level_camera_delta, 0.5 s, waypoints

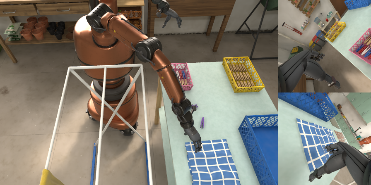R 259 960 434, 1 100 -2, 56 -3 -83, 81, tips 13 -10 103, 18 89 104, 3 90 105, -11 90 102. L 191 734 1089, 0 100 0, -100 0 -5, 81, tips 13 10 103, 18 -89 104, 3 -89 105, -11 -90 102. Camera 1814, -1 79 61, 100 1 0

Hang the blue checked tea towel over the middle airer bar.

R500542499501500499500t500500500 L500500500
